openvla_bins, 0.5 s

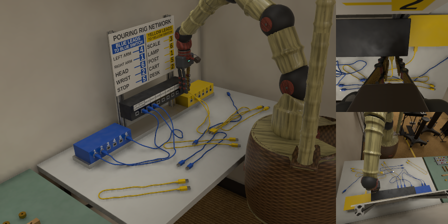R 91 -122 1828, 6 89 45, 63 -38 68, 21. Base. Camera 864, -6 -89 -44

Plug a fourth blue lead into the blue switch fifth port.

148 128 89 126 95 112 40 128 128 128
